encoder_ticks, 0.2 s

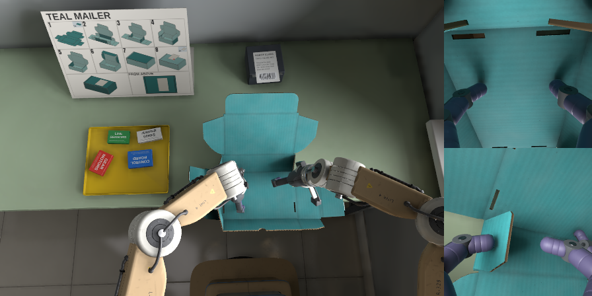R joints 102 17 -115 84 -51 5 50, 493 -112 878, 21 25 -94, -36 92 16, 47, tips 0 -32 130, 0 31 131. L joints 95 -5 -116 60 -57 21 -21, 453 26 839, -1 -20 -98, 100 -3 0, 72, tips 0 44 146, 0 -44 146. Torso joints 479. Base. Camera 264 91 1930, 30 -1 -96, -4 -100 0
3204,2240,741,3008,1471,2106,2621,47,0,-32,130,0,31,131,3133,1993,726,2732,1399,2286,1812,72,0,44,146,0,-44,146,479,0,0,2048

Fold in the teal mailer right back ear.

3179,2179,764,2926,1452,2116,2698,46,0,-32,131,0,31,131,3121,1992,722,2730,1407,2276,1812,73,0,46,147,0,-43,148,478,0,0,2048
